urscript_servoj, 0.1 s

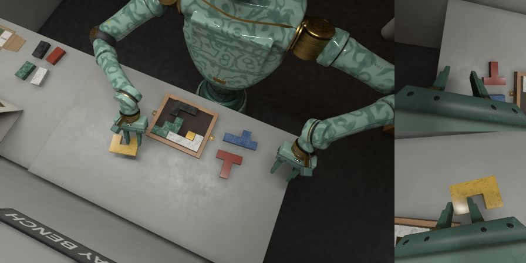R joints 55 47 -58 112 71 -90 68, 534 -207 945, 50 13 -86, 25 -97 0, 34. L joints 108 82 -109 132 -137 75 30, 440 339 1020, 49 -4 -87, -9 -100 0, 47. Torso joints 350. Base. Camera 649 105 1823, -28 -11 -96, -40 92 1
servoj([0.9619, 0.8179, -1.0070, 1.9525, 1.2456, -1.5787, 1.1927]) # right
rq_move(175) # right
servoj([1.8928, 1.4361, -1.9047, 2.3042, -2.3990, 1.3061, 0.5289]) # left
rq_move(145) # left
set_torso([0.350])
set_base([0.000, 0.000, 0.0000])

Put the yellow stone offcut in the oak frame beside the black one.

servoj([0.9571, 0.8501, -1.0121, 2.0567, 1.3040, -1.5607, 1.0839]) # right
rq_move(199) # right
servoj([1.8928, 1.4367, -1.9047, 2.3053, -2.3998, 1.3067, 0.5292]) # left
